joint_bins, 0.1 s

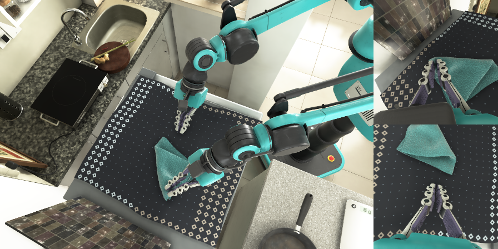R joints 1 56 102 20 67 -43, 850 -108 1332, 39 31 -87, 62 -79 0, 4. L joints -10 59 105 -17 42 23, 939 70 1356, 76 7 -64, 9 -100 0, 7. Torso joints 478. Camera 888 166 2041, -7 -36 -93, -94 35 -6

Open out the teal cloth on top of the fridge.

130 118 131 129 129 126 58 128 118 129 132 124 132 13 128
